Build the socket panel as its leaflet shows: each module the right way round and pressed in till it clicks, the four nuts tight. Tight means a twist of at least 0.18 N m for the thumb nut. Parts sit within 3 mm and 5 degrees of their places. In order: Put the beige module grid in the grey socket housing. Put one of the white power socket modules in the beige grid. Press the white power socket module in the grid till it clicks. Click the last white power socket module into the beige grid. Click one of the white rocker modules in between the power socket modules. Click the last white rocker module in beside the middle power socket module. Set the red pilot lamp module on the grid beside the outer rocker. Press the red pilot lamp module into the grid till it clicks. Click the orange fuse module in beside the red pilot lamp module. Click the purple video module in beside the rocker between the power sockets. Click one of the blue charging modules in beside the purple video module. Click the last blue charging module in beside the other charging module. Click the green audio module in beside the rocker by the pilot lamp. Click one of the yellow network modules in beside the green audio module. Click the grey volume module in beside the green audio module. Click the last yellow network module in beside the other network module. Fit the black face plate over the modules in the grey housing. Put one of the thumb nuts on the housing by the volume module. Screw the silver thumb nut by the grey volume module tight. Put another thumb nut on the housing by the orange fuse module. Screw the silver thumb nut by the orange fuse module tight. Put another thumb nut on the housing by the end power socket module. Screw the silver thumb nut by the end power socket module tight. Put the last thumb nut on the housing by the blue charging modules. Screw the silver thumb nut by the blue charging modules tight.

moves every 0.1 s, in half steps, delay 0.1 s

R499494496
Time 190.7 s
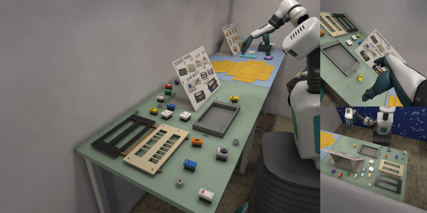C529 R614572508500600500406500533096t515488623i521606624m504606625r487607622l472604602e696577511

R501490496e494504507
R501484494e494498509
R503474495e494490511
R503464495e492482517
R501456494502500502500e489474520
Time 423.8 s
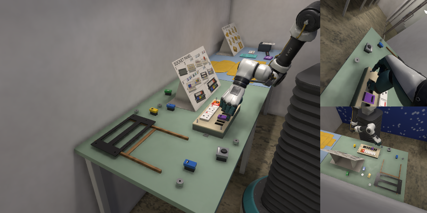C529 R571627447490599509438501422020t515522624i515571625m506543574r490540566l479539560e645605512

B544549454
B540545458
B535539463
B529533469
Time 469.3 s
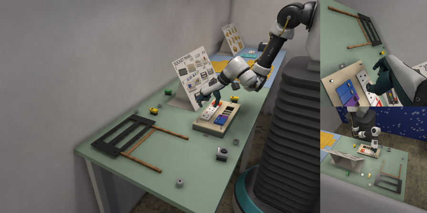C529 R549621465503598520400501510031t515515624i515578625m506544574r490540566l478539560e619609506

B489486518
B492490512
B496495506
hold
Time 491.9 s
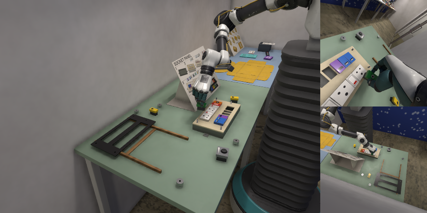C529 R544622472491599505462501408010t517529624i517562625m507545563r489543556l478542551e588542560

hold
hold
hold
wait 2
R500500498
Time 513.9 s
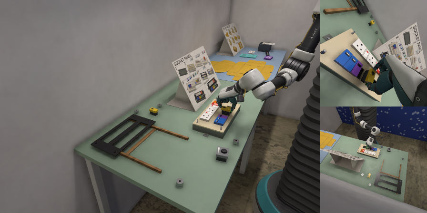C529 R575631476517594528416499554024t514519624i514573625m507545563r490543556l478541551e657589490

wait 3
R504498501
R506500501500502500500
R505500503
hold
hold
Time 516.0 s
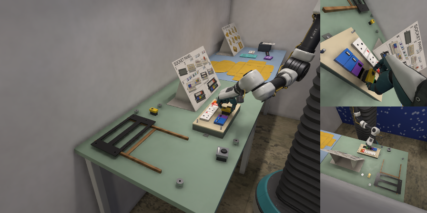C529 R575633477518594528417499555025t513519624i514572625m507545563r490543556l478541551e657589490

R502506498
R502506498
R502506498
R502506498
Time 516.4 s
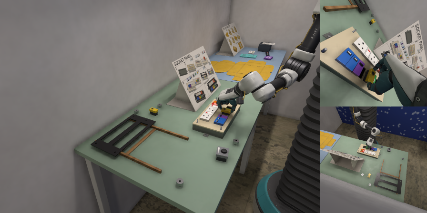C529 R575634476518594528417499555024t513519624i514572625m507545563r490543556l478541551e657589489

R502508498
R500508498
hold
hold
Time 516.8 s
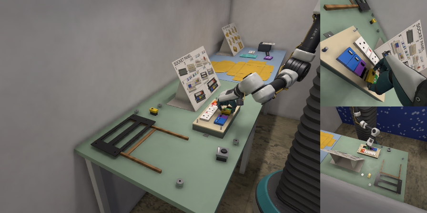C529 R575636476518594528417499555024t513519624i514572625m507545563r490543556l478541551e657589489

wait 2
R502502500
R502504500t505530492
hold
R500506498
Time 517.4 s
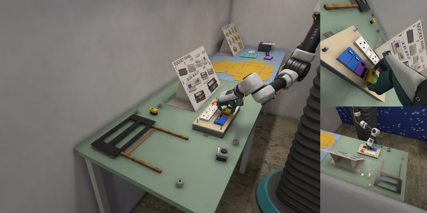C529 R575636477518594528417499555024t512519624i514572625m507545563r490543556l478541551e657589489

hold
R500506498
R502508500
R502510500
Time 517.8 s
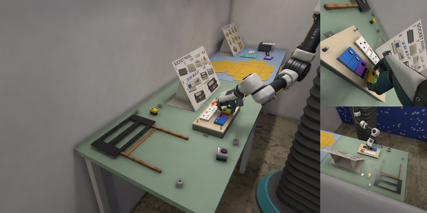C529 R575636476517594528417499555025t513519624i514572625m507545563r490543556l478541551e657589489

hold
R500510498
R500510498
R500510498
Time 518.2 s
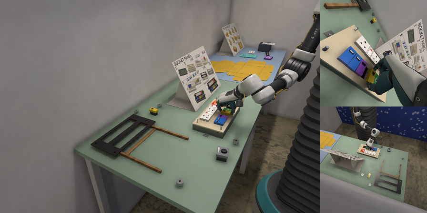C529 R575637476518594528417499555025t513519624i514572625m507545563r490543556l478541551e657589489

hold
R502508500
R502510500
Rt506531491i505471491
R502512500
R502514500
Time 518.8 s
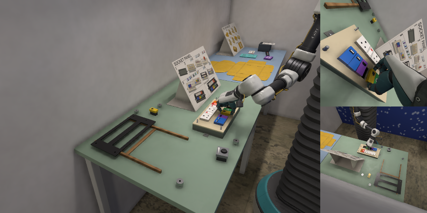C529 R575637477517594528417499555025t512519624i514572625m507545563r490543556l478541551e657589489

hold
R502512500t505530492
R502508500
R502504500
R502502498
R502500498
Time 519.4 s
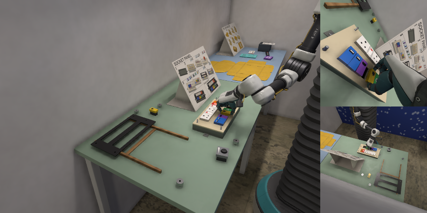C529 R575637477517594528417499555025t513519624i514572625m507545563r490543556l478541551e657589489

hold
hold
R500498498
hold
R500498498
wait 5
Rt503529492i504472491
Rt501514497i502486497
Rt500499500i501500500
Rt500498500i500502500
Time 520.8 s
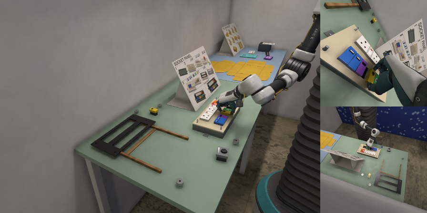C529 R575637477518594528416499555025t513518624i514573625m507545563r490543556l478541551e657589489

Rt500496500i500504500
Rt501494500i500507500m500499503r500499502l500499501
Rt502495500i501507500m500500506r500499504l500499503
Rt502498500i501503500m500500506r500497505l501497504
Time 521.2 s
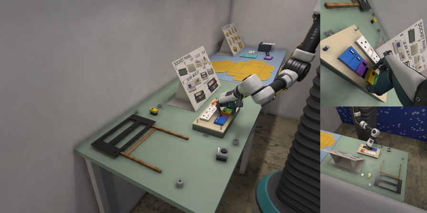C529 R575637476518594528417499555033t513513624i514579625m507545565r490542557l478541551e657589489

R502496500t501501500i500501500m500500506r500499506l501499506
Rm500499505l500500504
R502498500m500499504r500500504l500500502
R502496498l500500502
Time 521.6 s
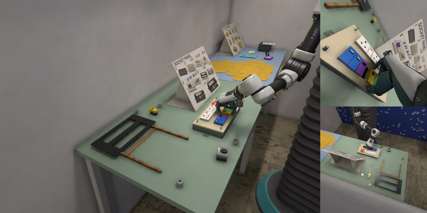C529 R575637477518594528417499555034t515513624i515581625m507544572r490541563l479539557e658589489

R502492498r500500502
R502486498l500500502
R502480500
R502476500
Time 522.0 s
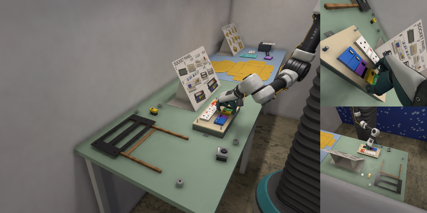C529 R575636476518594528416499555034t515513624i515581625m507544574r490540566l479539559e658589489

R502476498
R502482498
R500488498
hold
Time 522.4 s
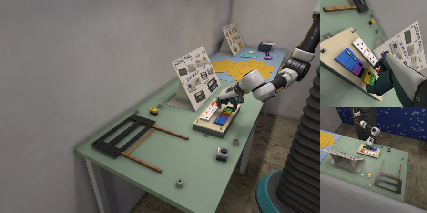C529 R575632477518594528417499555034t515513624i515581625m507544574r490541566l478539560e657589490

hold
hold
R499486496498502500500t500494500i500506500
R496474489
R490468471497502503500
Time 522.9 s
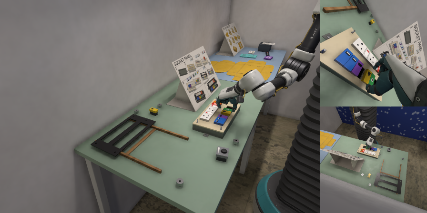C529 R575632476518594528417500555036t515512624i515582625m507544574r490541566l478539560e657589490

R486474454495500505500
R479480436492500507500
R474486425492500508500
R471490418490498508500
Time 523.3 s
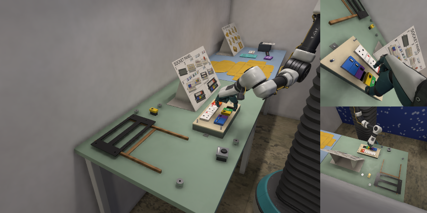C529 R572627469516596524417499556043t514507624i515587625m507544574r490541566l478539560e654588483

R471494416490496506500
R474496414490494506500
R474498412490494508500
R475500410490492508500
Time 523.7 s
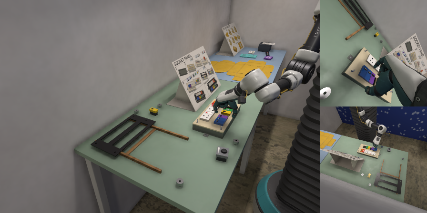C529 R566626453511598519416499554043t514507624i515587625m507544574r490541566l478539560e651585471

R474502412490492506500
R476504415489490506500
R478506415489488506500
R483506420489488506500
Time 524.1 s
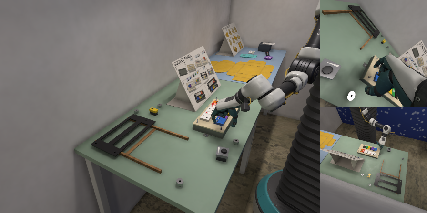C529 R560627435506599513413499550043t514507624i515587625m507544574r490541566l478539560e647580460

R486504423489488506500
R486502431489490504500
R488502436489490504500
R488502442491490504500
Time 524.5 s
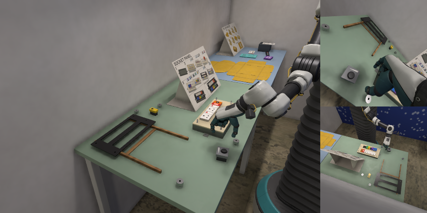C529 R556629420502600506410499543043t514507624i515587625m507544574r490541566l478539560e644575452

R490502453491490504500
R491506465
R497510479496496501500
R500514490498498502500
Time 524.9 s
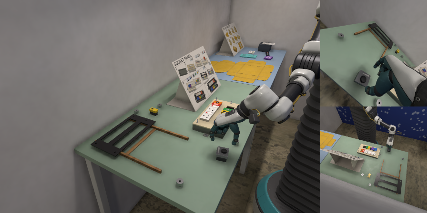C529 R553630410500600501407500538043t514507624i515587625m507544574r490541566l478539560e641570447

R501512496
R502508500
hold
hold
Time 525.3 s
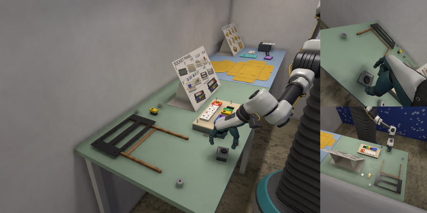C529 R553633409500600500407500537043t514507624i515587625m507544574r490541566l478539560e640569446

hold
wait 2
R504508501
R506520501
R506526501500498500500
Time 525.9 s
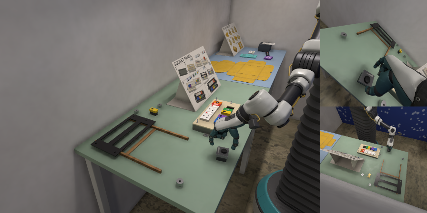C529 R553635409500600500407500537043t514507624i515587625m507544574r490541566l478539560e640569446

R504522501
R504518499
R504514499
R504510499
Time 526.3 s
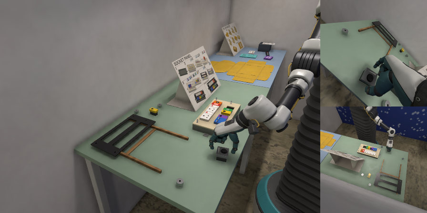C529 R554640409500600500407500536043t514507624i515587625m507544574r490541566l478539560e639568446

R502508500
R502504500
hold
hold
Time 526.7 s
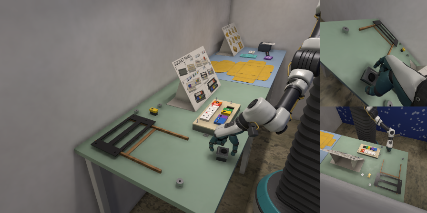C529 R554642409500600500407500536043t514507624i515587625m507544574r490541566l478539560e638567445

hold
hold
hold
R504496501
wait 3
Rt500507500i500494500
hold
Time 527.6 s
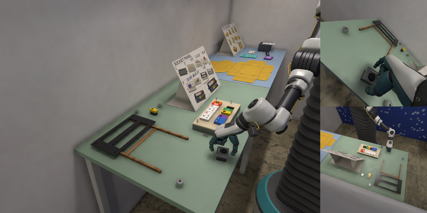C529 R554642409500600500407500536043t515507624i515587625m507544574r490541566l478539560e638567446

Ri500494500
Rt500504500i500495500
Ri500495500
Rt500503500i500495500
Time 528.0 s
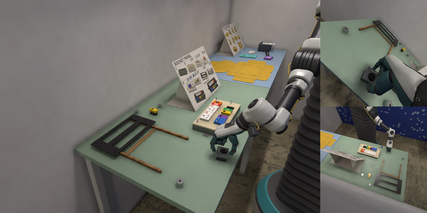C529 R554642409500600500407500536031t514515624i515579625m507544574r490541566l478539560e638567446

Rt500503500i500495500
Rt500504500i500495500
Rt501504500i501500500
Rt501510499i501491499r500500499l500500499
Rt502520496i503480495m500500497r500500497l501500497
Rt503528492i504470491
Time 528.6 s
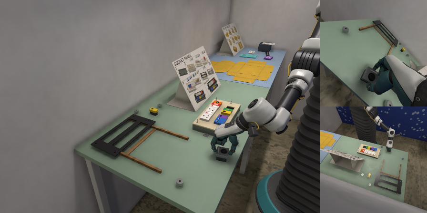C529 R554642409500600500407500536026t515518624i515575625m507544574r490541566l478539559e638567446

Rm500500497r500500497l501501497
Rt502529492i503470491m500500497r500500497l501500498
Rm500500497l500500498
Rm500500497r500500497l500500498
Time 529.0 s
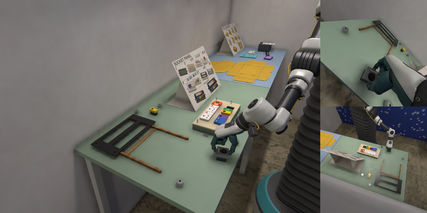C529 R554642409500600500407500536024t515520624i515573625m507544570r490541562l479540556e638567446

hold
R502494500t502530491m500500497r500501497l500501498
R502486500500500502500
R502474498
